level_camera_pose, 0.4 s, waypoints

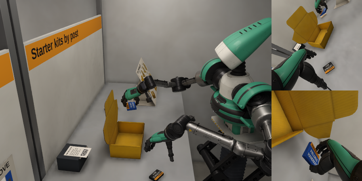R -31 659 1377, -6 84 53, -99 1 -14, 51, tips 16 11 124, 21 78 126, 4 75 126, -12 69 122, -28 71 109. L 113 665 891, 1 100 0, 72 -1 -69, 96, tips 15 12 123, 21 -106 124, 4 -106 125, -13 -107 122, -27 -102 103. Base. Camera 809, 0 38 92, 100 0 0
R492665594494584553401501486051t500500500i500500500m500500500r500500500l500500500 L528666473501600500572499431096t500500500i500500500m500500500r500500500l500500500 B500500500

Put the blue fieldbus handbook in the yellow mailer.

R491669555500583556400497503036t501524496i499486498m500488497 Lt500501499i500501500r500501500l499497498
